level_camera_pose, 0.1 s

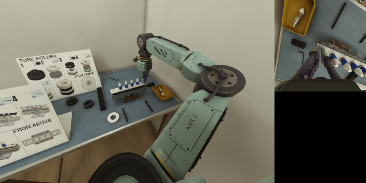R 44 375 517, 0 100 1, -67 1 -74, 4. Base. Head -16 43. Camera 495, 0 68 73, 100 0 0
R511594379500600501433501426004 B500500500 E500500

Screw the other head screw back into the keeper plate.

R511594379500600501435501424000
